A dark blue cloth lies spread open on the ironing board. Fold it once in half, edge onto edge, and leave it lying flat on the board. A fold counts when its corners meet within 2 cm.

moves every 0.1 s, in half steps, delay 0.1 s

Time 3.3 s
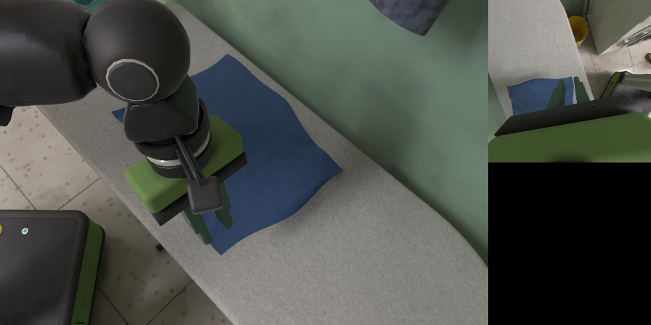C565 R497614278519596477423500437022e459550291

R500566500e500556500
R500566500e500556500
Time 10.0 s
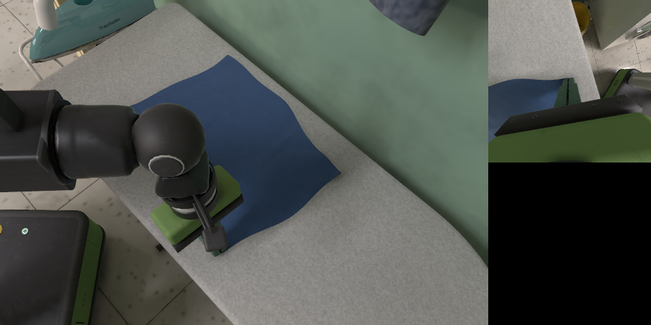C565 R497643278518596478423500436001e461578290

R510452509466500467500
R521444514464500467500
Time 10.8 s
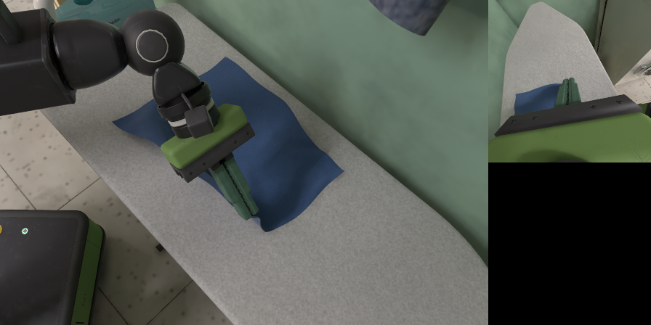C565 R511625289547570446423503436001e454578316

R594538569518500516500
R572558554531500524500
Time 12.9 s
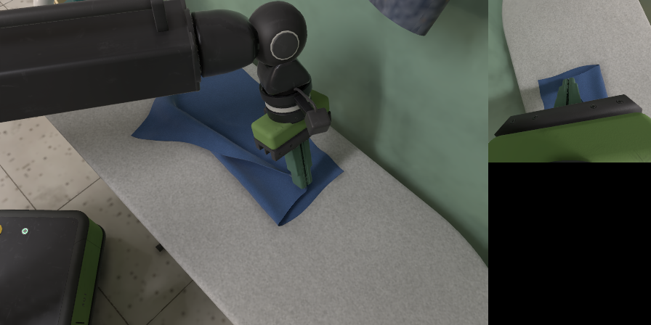C565 R534638307529589464422500438001e490578322

R582518562514500510500
R555528541524500517500
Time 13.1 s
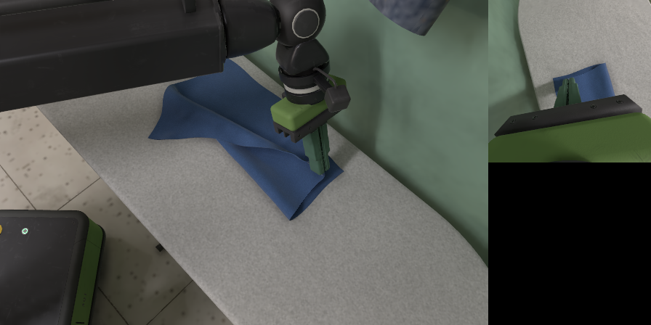C565 R542637313529588463422500438001e496578330

R529526523524500517500
R510516509518500511500
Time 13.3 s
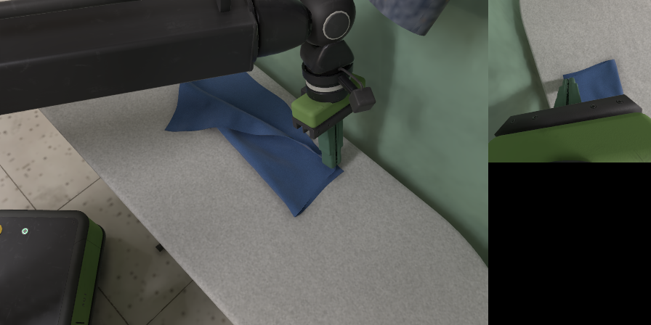C565 R547640316524592470422500438001e505578331

hold
R500502500
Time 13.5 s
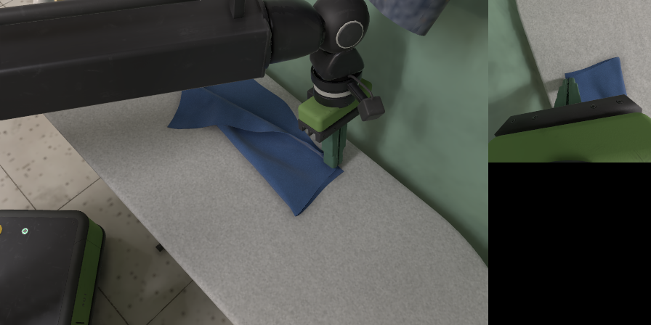C565 R548641317521594474422500438001e509578328

hold
hold
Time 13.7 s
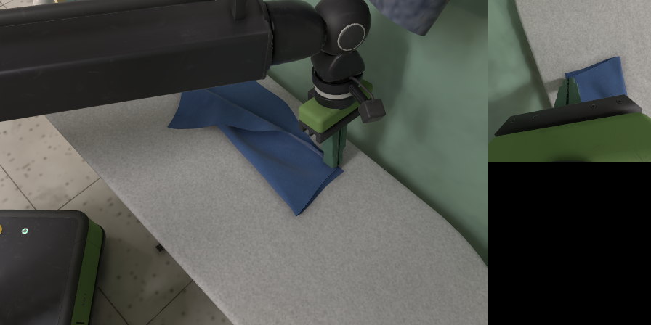C565 R548642317521595475422501438001e510578328

hold
R500500500500500500520
hold
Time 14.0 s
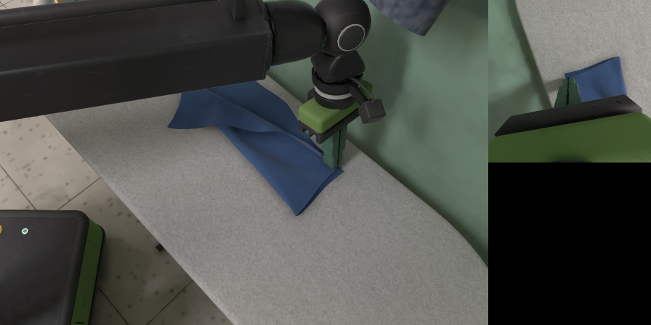C565 R548642317521595475422501438001e509578327

hold
hold
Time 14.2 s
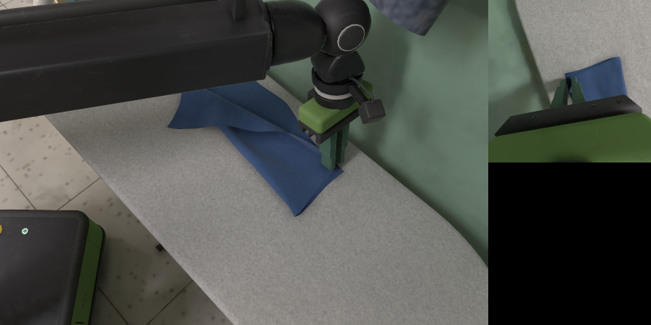C565 R547642317521595475422501438018e509578327

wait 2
R498498501498498499500
R482486503486496492500
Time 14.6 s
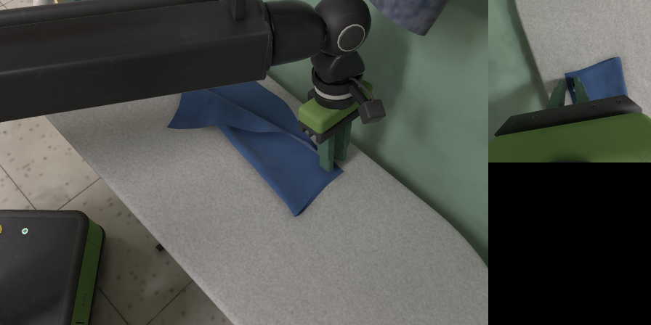C565 R548642317521595475422501438021e509578327

R460472507474494482500
R429460515467490478500
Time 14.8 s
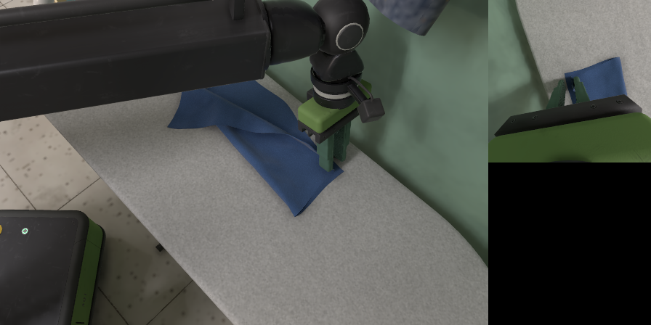C565 R547641317522594473422500437021e508578328

R403456519466486480500
R383460522469484485500
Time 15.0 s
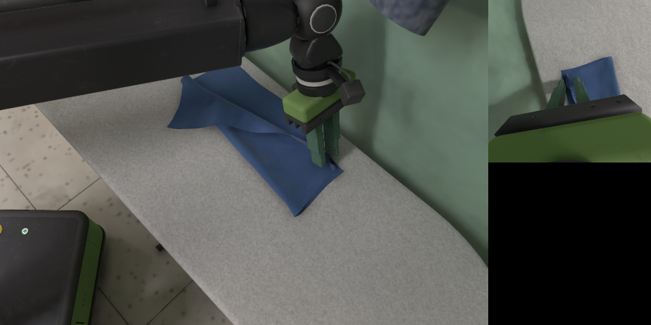C565 R542638318529589465424499435021e499578334

R374466524473484492500
R370472524476484497500
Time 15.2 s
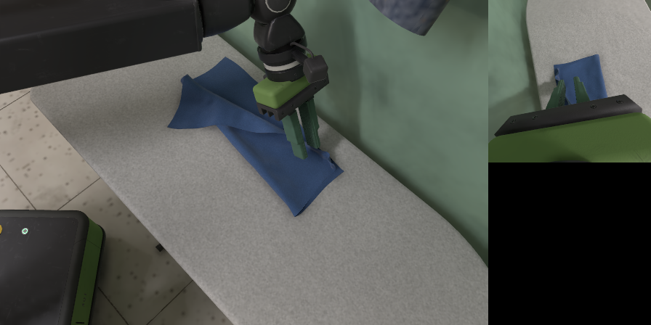C565 R532634320535584459427497432021e485578339

R368478524480484498500
R368484524486482498500
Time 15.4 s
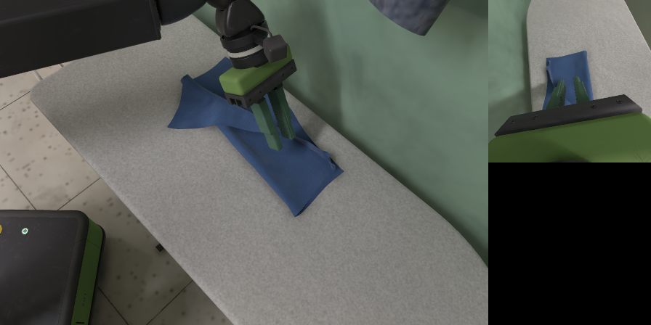C565 R521632322539580454430493429021e472578343

R368490524495480496500
R368496524504478495500
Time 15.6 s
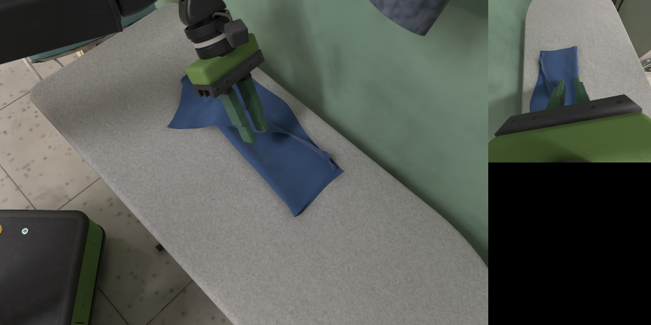C565 R509630324542577453434490425021e459578345

R368502524510476495500
R368512524515476498500
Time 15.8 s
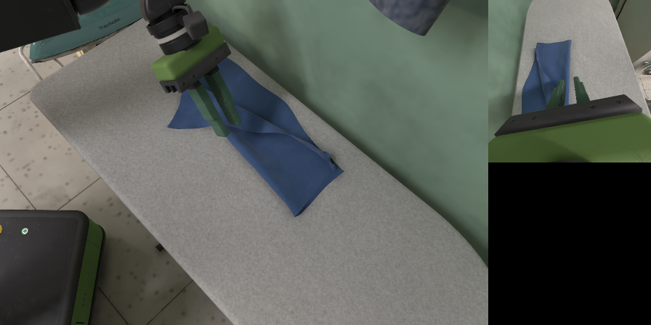C565 R498630326547576456439491421021e445578344

R372522523517476505500
R401526519515482513500
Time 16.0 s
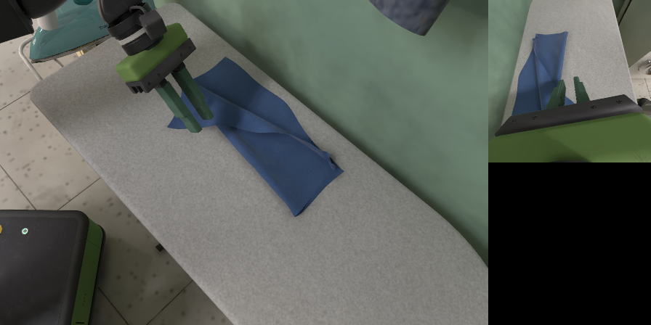C565 R486630328551577462445495417021e430578341

R436526512512490516500
R471520506507496512500
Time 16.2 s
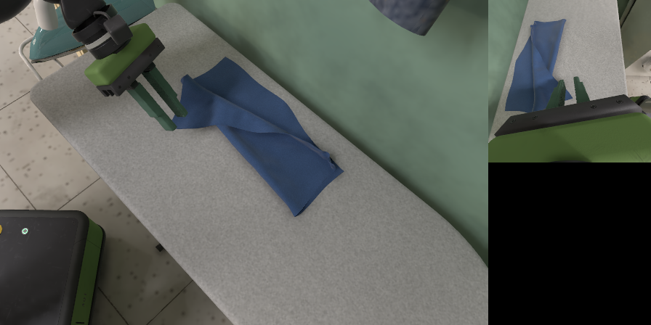C565 R476632330552580469451498413021e420578338

hold
hold
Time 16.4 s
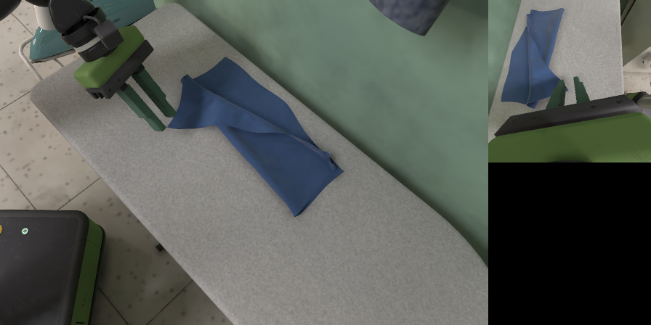C565 R473634330549583472452498412021e419578336

hold
hold
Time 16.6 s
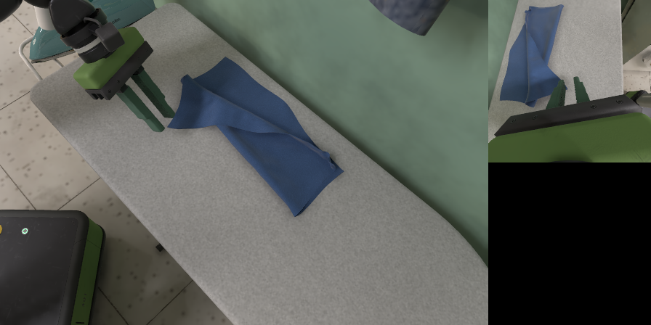C565 R472634330548584473453498412021e419578336

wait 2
R506514508510506509500
R512528516518512516500
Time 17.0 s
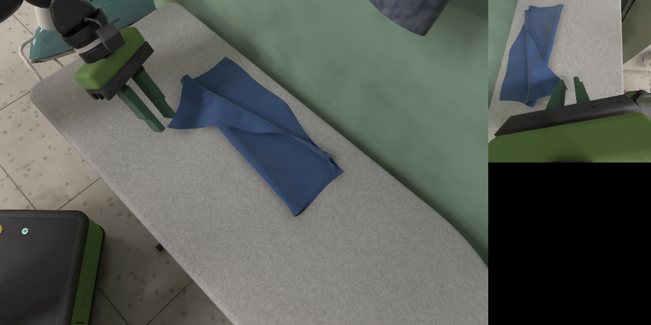C565 R473634330547584473453498412021e419578336

R513538518524514526500
R509536513523510530500
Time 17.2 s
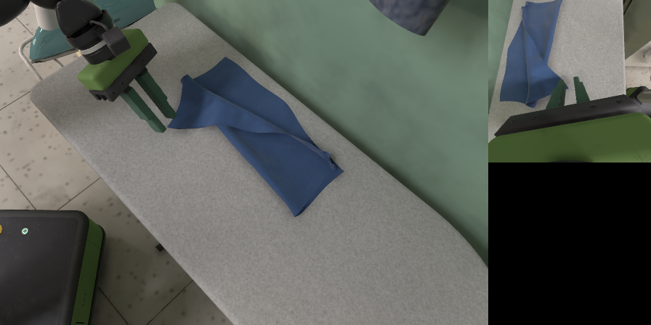C565 R473636331543587475450500413021e422578336

R504528507515506527500
R501518502508502521500
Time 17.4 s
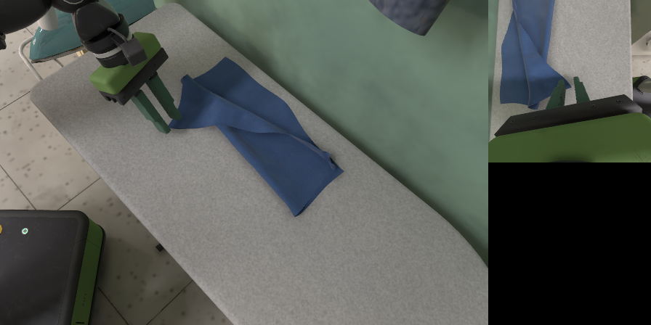C565 R474640333535591480447502415021e429578335

R499510502
hold
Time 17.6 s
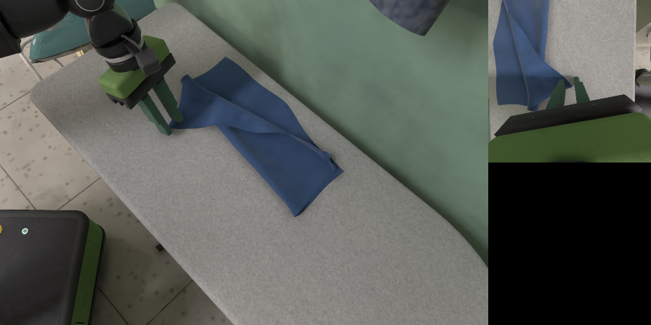C565 R475641333528594483446501416021e433578334

hold
hold
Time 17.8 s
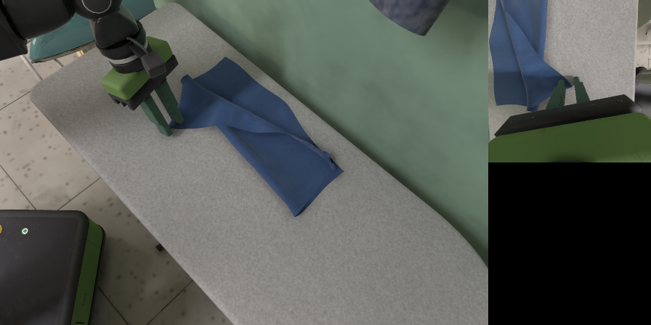C565 R474642333526595483446500416021e434578334

hold
R500502500501500502500
R501504498505502506500
R501506498
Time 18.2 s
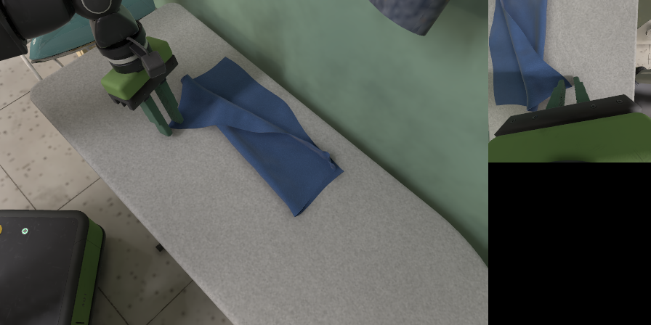C565 R474642333526595483446500416021e434578334

R500504500503500505500
R500502500503500505500
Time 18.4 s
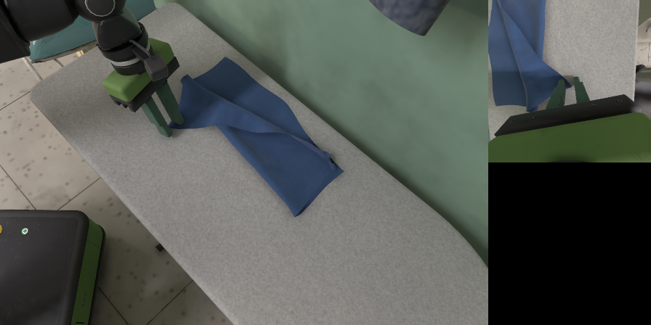C565 R474643333524596485445500416021e436578333

R500502500
R500502500501500502500
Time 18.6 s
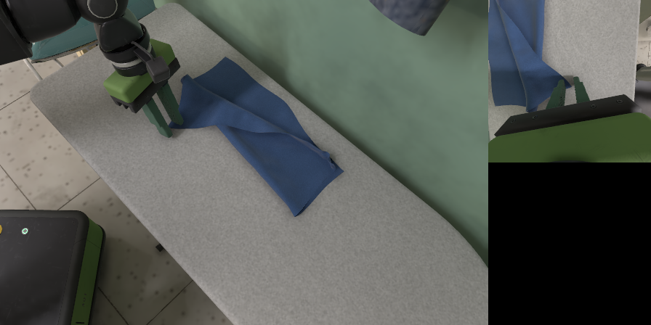C565 R474643333523596485445500416021e436578333

R499502502501500502500
R499502502501500502500
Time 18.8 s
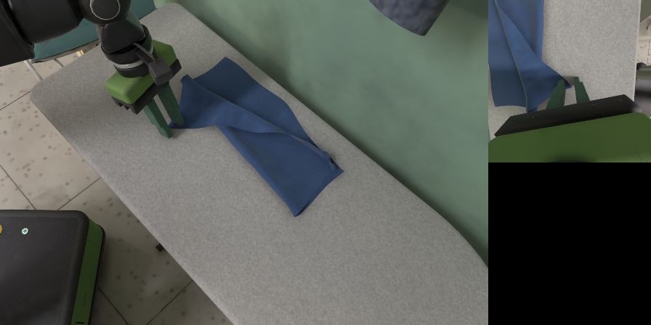C565 R474643333522597486445500416021e437578332

R500502500503500503500
hold
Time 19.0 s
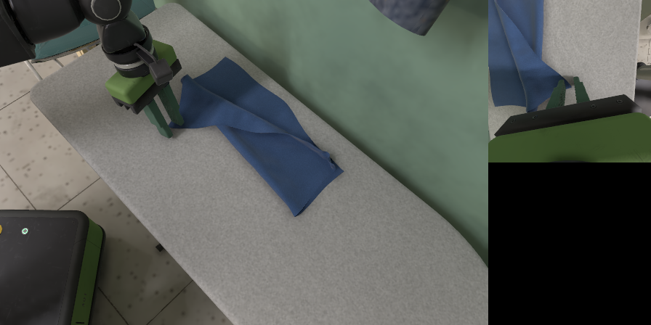C565 R474643333521597486445500416021e437578332

R500500500500500500500
R500500500499500502500
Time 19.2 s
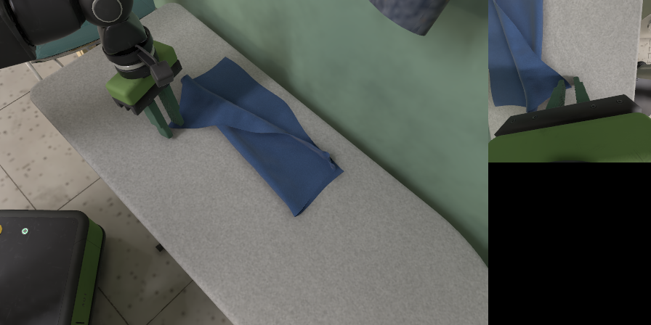C565 R474643333521597487445501416022e438578331

hold
hold
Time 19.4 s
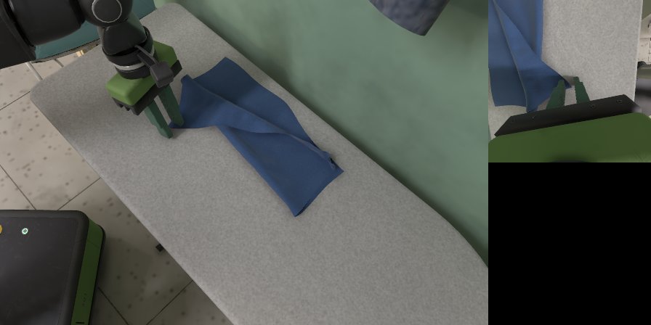C565 R474643333521597487445501416022e438578332

hold
hold
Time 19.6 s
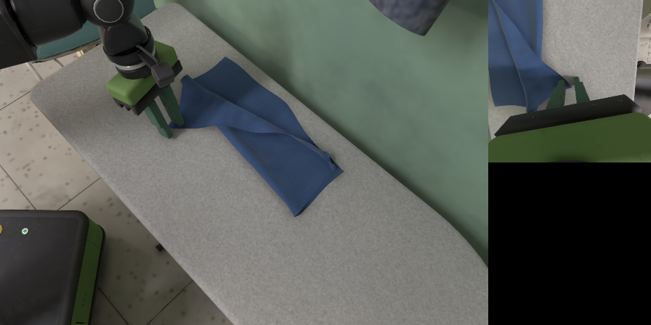C565 R474643333520597487445500416022e438578331

R500502500501500502494
hold
R500502500499500502494
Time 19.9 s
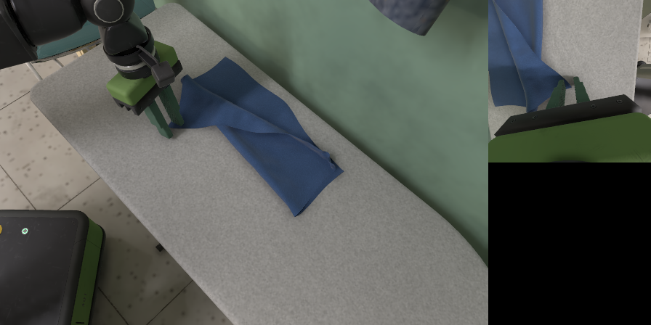C565 R474643333520597488445500416018e438578331

R500502500499500502494
R499502498498500501495
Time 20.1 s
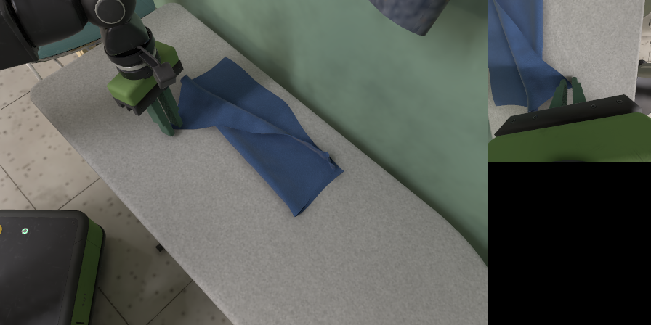C565 R475643333519597488445501416013e439578331

R499502498
R499502496498500501497
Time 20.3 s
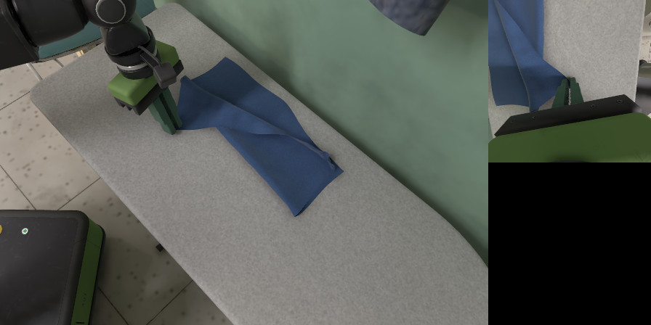C565 R475643333519597489445501416007e439578331

hold
hold
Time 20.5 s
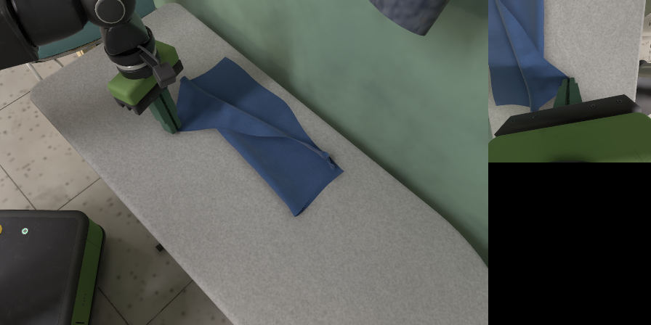C565 R475643333520597489445501416003e439578331

hold
R499502496498500501497
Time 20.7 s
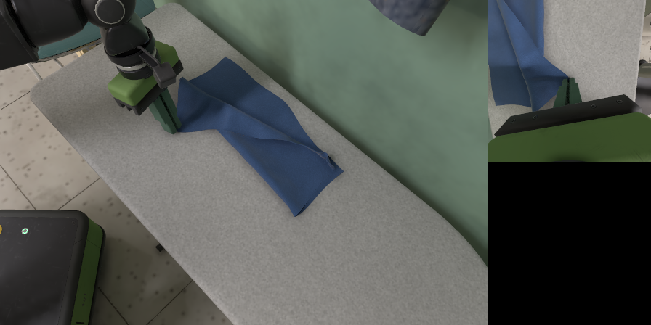C565 R475643333520597489446501416003e439578331

hold
hold
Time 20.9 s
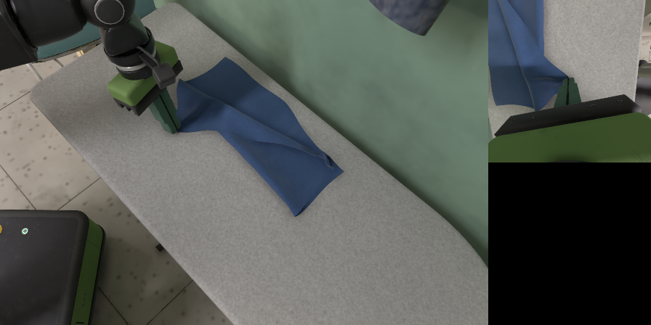C565 R475643333520597489446501416002e439578331

hold
hold
R499502498498500501504
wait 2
R502492499491500489500
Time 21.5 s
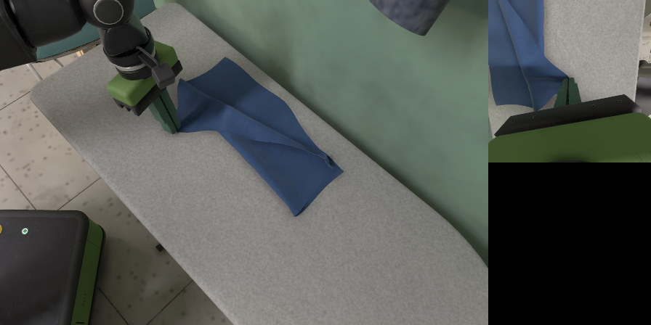C565 R474643333520597489446502416002e438578331

R506482502484500477500
R514470510479500467500
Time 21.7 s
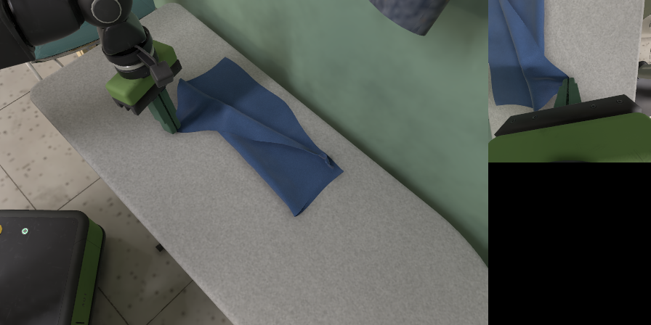C565 R475643333523597487446501416002e438578331

R522458523478500462500
R538454547478500462500
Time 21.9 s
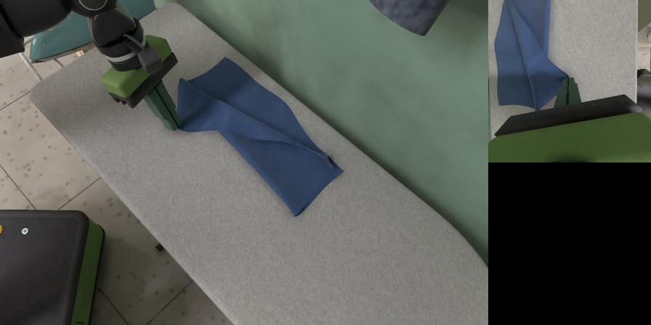C565 R476641334532593480446501416002e433579335

R555454568481500465500
R565462586485500473500
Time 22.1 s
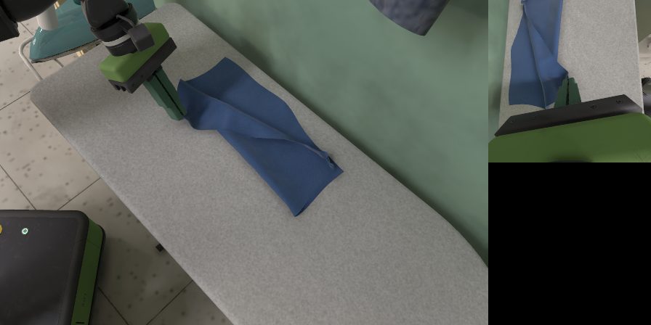C565 R479637338542587474446502416002e429578341

R567472597491500483500
R565488605
